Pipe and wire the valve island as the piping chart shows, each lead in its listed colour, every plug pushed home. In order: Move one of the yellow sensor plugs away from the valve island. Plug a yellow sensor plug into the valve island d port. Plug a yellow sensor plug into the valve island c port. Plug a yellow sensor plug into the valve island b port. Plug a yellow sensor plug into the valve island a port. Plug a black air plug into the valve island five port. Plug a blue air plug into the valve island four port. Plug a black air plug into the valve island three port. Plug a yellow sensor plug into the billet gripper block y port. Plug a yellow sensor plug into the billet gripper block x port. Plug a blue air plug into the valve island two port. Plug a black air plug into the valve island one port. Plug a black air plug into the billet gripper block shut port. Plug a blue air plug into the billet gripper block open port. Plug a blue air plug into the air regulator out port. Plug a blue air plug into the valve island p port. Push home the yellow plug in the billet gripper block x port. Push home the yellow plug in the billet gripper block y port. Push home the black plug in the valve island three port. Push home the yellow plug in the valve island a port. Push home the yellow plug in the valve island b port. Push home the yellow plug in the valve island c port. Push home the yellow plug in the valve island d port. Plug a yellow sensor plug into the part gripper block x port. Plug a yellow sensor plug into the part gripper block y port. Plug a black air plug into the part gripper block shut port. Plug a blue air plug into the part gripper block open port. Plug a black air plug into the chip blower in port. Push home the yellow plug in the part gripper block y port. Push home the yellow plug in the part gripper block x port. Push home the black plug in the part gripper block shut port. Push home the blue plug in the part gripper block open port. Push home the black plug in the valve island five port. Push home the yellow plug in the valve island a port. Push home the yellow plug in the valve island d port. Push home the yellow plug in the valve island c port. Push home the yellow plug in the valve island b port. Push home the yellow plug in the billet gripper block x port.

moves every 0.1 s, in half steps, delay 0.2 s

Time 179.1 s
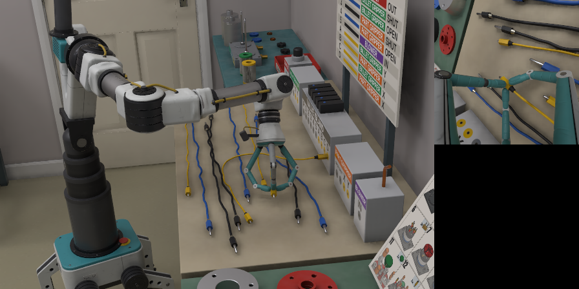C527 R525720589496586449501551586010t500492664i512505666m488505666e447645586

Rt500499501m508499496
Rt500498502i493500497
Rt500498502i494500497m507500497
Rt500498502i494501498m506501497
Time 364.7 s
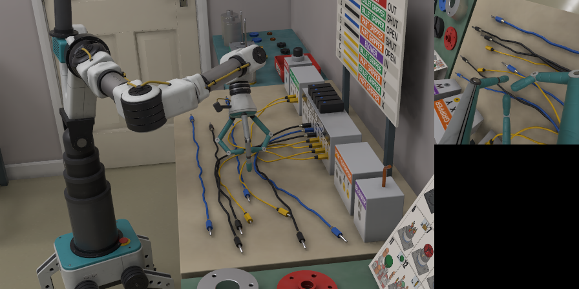C527 R510707611501586449492551585008t500500699i514508646m486508646e446645585

Rt500452509i539522549m461522549
Rt500421500i556532545m444532545
Rt500443496i548528524m452528524
Rt500461493
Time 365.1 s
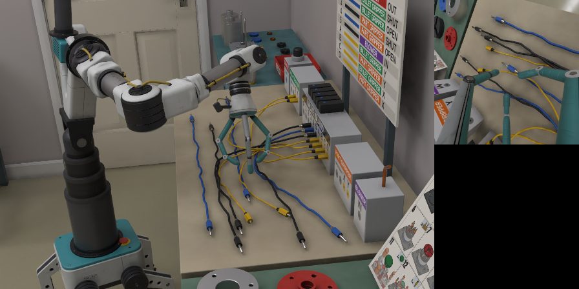C527 R510707611501586449492551585075t500462708i540523688m460523687e446644585

Rt500482495i513507500m488507500
Rt500489496i507504499m493504499
hold
Rt500501500i497499501m503498501
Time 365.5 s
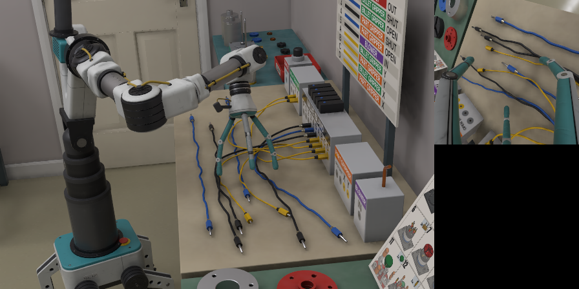C527 R510707611501586449492551585174t500406701i581547700m420546700e446644585

Rt500507502i490494503m511494503
R497500501t500505500i496498500m504498500
R497502501502500501500m501499498
R497506501t500505499i498499498m502498498
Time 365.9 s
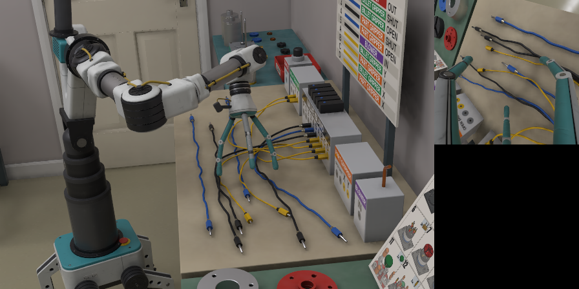C527 R510707611501586449492551585166t500408701i577544702m424544702e446644585

R497506501504500501500i499499500m501500500
R497508501t500512502i486492503m514492503
R496508499504500501500t500501500i500500499m502499500
R496508499504500501500t500504499i496498499m505497499
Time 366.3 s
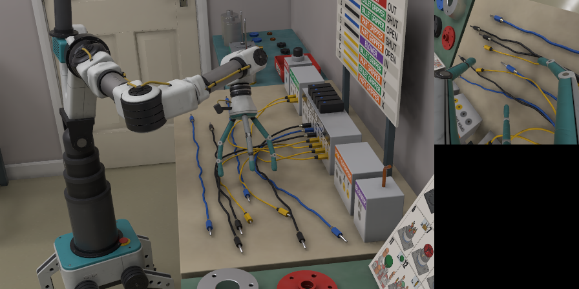C527 R510709611501587450492550586160t500414700i575543700m425543700e446645585

R497510501t500506499i497498498m504497498
R498508499503500499500t500510499i492495499m508495499
R498508499503500499500t500511500i491495500m509495500
R498508499504500501500t500511500i491495500m510494500
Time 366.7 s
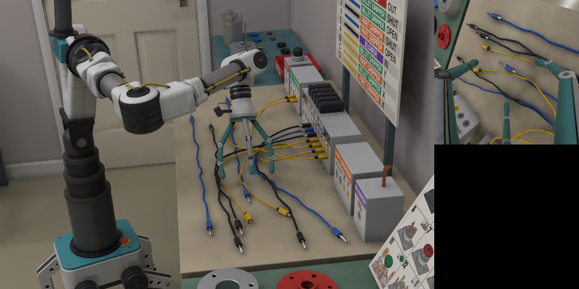C527 R510711611500588452492548587141t500423700i567539700m435538700e445645584

R497508501504500501500t500512500i490494500m511494500
R497508501504500501500t500512500i490494500m510494500
R498508499504500498500t500512500i490494500m510494500
R498508499504500498500t500512500i490494500m510494500
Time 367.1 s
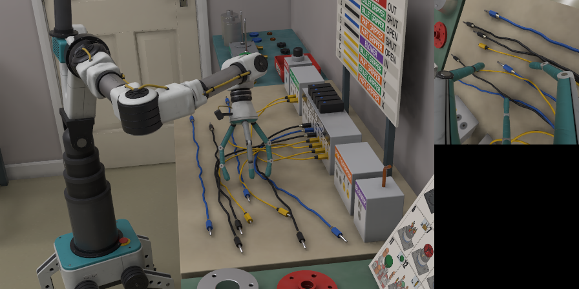C527 R510713611500589454491546588112t500437700i556532700m447530700e444646584

R497508498503500499500t500512500i490494500m510494500
R497508501504500501500t500512496i490494500m511494494
R497508501t500512485i490494492m511494484
R497508501504500501500t500512475i489494483m510494475
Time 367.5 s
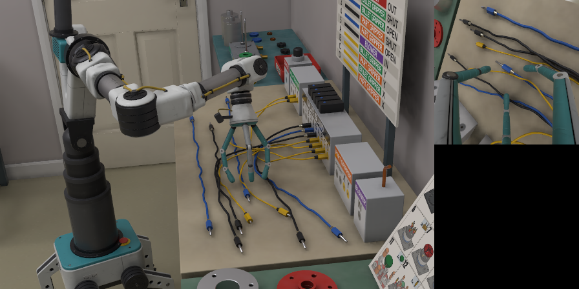C527 R510715611500590456492544589083t500453699i543525700m459523699e443647583

R497508501t500512474i490494473m509495475
R497506501503500499500t500511483i491495476m509495484
Rt500510493i492495485m508495493
R497500501t500499500i500500501m499501500
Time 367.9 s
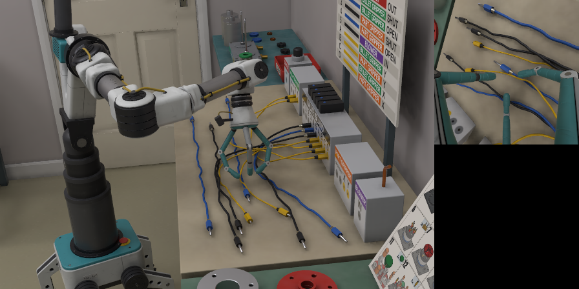C527 R510717611500591458491542590048t500470671i528516677m474515671e442647583

Rt500508496i490494495m509495495
Rt500503499i497498498m502499499
Rt500505497i499500499m505497497
Rt500499502i501501501m498501502
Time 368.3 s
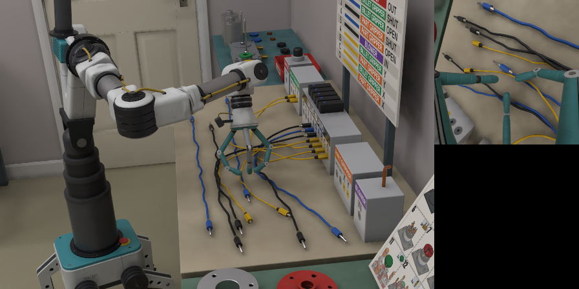C527 R510718611500591458492542591031t500478666i520511668m482511666e442647583

hold
hold
R496502492504498501500
R493508481509498501500
R490516464516496501500
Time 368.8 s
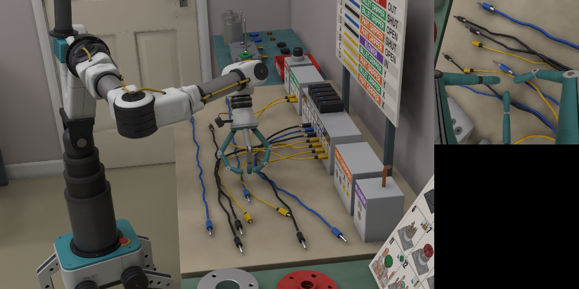C527 R510718611500591458492542591030t500479668i519511668m482511667e442647583

R489524452521494502500t500502500i497498500m502499500
R489530452521492502500t500502499i497498499m502499499
R491532460516494501500t500506497i493496497m507496497
R494530479509496501500t500502499i499499499m501499499
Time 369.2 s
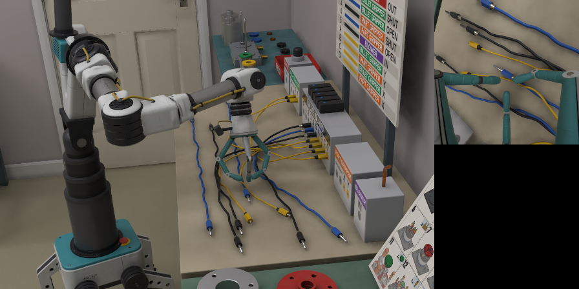C527 R509722605500595467489532594028t500480668i518510668m482510667e434650580

R500526493504498501500t500499501i501501501m499500501
R506520502500498500500
R511512505497498498500
R513504506488498497500
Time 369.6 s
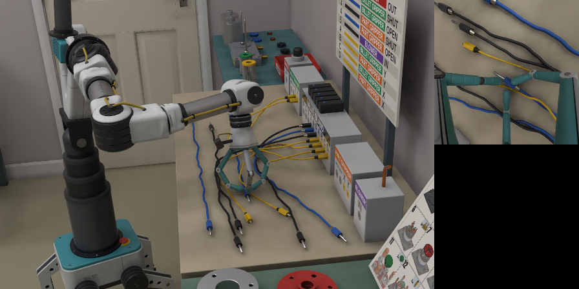C527 R508727602500596473486527595023t500482667i516509667m484509666e428653578

R509500508479498496500
R503498509472496496500
R496498509467494495500
R493502507470494494500
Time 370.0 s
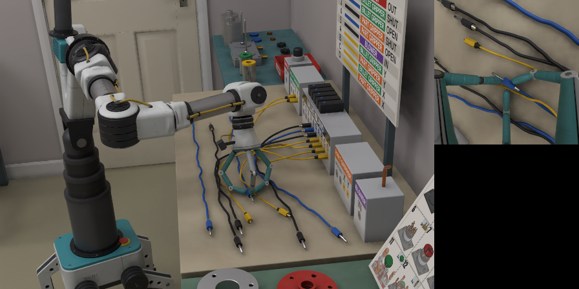C527 R511729602502594465485534593025t500481667i517510667m483509667e432651579

R494504506476496496500
R497506505485498497500
R499506502
Rm500502501
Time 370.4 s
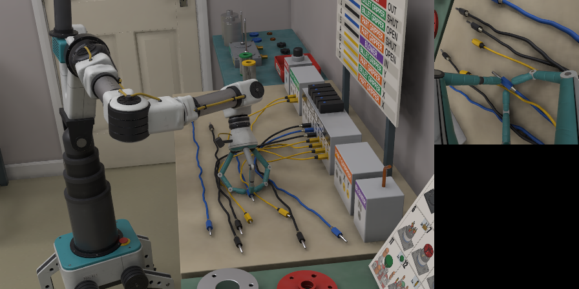C527 R511728602505587450484550585024t500481667i516508666m483508667e438649581

R498506499i501503502m500503502
Ri501503503m500504502
Ri500504503
Rm500505502
Ri500505504m499506503
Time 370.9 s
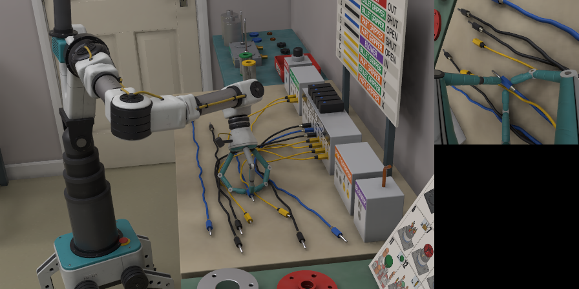C527 R511728602506586449484551584023t500481667i516507666m484507666e439648582

R498502496i500506504
R496500495m499506503
R496502495498498499500i501506504m499506503
R496508495t500503500i498502502m502502502
Rt500505500i497498501m504498501
Rt500501500i499500500m501500500
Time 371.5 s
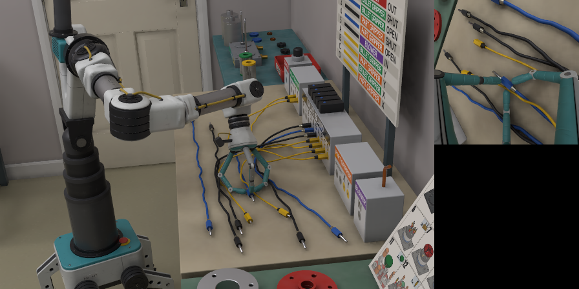C527 R511728602506586449484551584025t500481667i516509667m484509667e438649581

R496508495t500505497i493497497m507497497
Rt500504498i494498498
hold
Rm505499499
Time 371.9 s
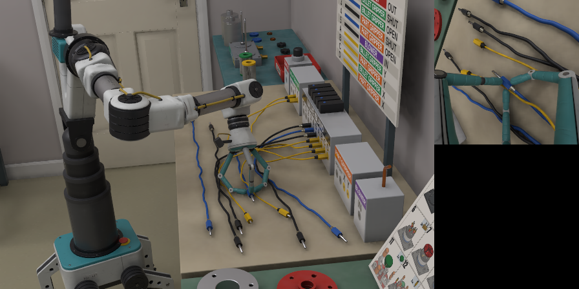C527 R511728602507586449483551584019t500484667i514507666m485507666e438649581

hold
hold
hold
hold
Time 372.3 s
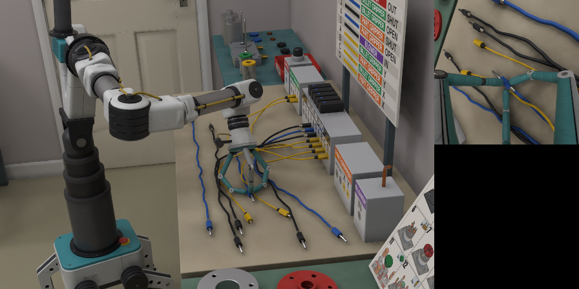C527 R511728601507586449483552584016t500486665i513506666m486507666e438649581

R498502496
R498498496
R498492496
R497486498m505498498
R496480499t500502500m506498498
R496474502i494498498m507497497
